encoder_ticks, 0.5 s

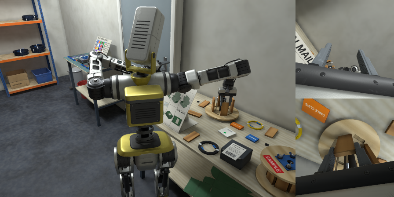R joints 35 109 -65 94 104 -61 1, 254 -598 917, 0 -2 -100, 26 97 -2, 45. L joints 105 8 -107 114 -12 -45 -8, 406 -204 1170, 50 -86 0, -49 -29 82, 62. Torso joints 439. Base. Camera -932 86 1620, 88 -11 -46, -13 -99 -2
2443,3283,1307,3115,3232,1357,2056,45,3237,2144,833,3344,1915,1530,1957,62,439,0,0,2048

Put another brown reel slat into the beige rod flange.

2441,3278,1301,3110,3232,1363,2054,35,3238,2142,834,3341,1917,1532,1957,62,439,0,0,2048
